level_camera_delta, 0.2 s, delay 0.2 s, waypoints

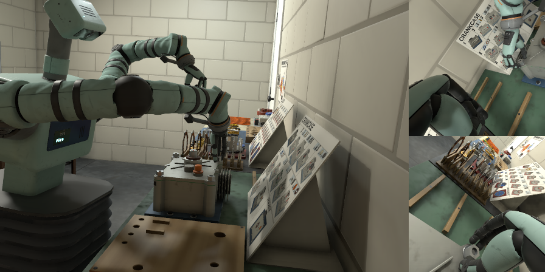R 56 265 1089, 0 100 0, 33 0 94, 25, tips 13 21 104, 17 58 105, 3 58 106. L -25 100 1289, 0 100 0, -89 0 46, 0, tips 18 -37 67, 14 -40 105, 5 -37 62. Camera 1241, 1 18 98, 100 -6 0

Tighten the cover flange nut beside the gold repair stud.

R500500500500500500501t500501500i500500500m500499500 L501500500t500500500i499498501m500500500
